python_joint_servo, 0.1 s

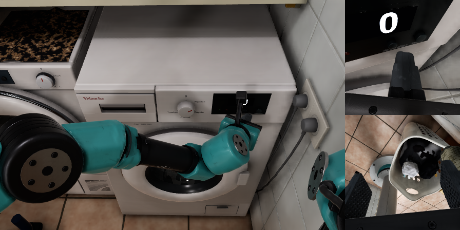R joints -4 42 89 -26 53 20, 692 -269 931, 0 0 -100, 0 -100 0, 94. L joints -6 87 52 -134 38 129, 960 50 762, 88 23 -41, 25 -97 0, 0. Camera 453 -167 1380, 47 47 -75, 68 -73 -3
right.servo_j([-0.069, 0.740, 1.560, -0.445, 0.917, 0.355])
right.gripper.move(0.094)
left.servo_j([-0.107, 1.512, 0.905, -2.331, 0.667, 2.252])
left.gripper.move(0.000)

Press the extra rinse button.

left.servo_j([-0.134, 1.561, 0.809, -2.251, 0.650, 2.177])
